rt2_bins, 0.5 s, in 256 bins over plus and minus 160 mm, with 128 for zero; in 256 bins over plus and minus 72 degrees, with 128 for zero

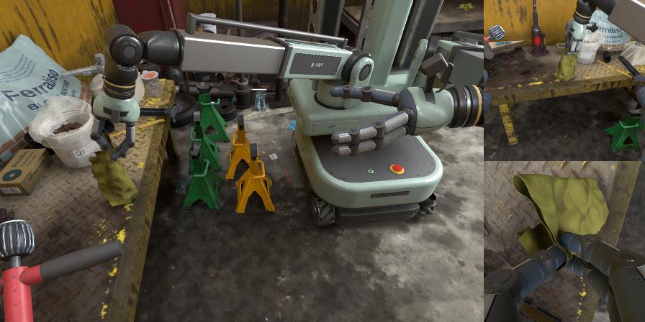R 388 -823 600, 12 -37 -92, -12 92 -38, 0, tips 0 -5 146, 12 4 147, -12 6 148. L 540 -370 759, -27 -95 -18, -96 28 0, 126, tips 0 75 145, 12 -74 147, -12 -74 147. Camera 916 -546 1024, -73 3 -68, 8 100 -4

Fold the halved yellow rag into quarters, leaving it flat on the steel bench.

0 122 109 115 125 129 127 255 128 128 128 128 128 128 128 128 128 128 128 128 128 128 128 0 128 128 128 128 128 128 128 128 128
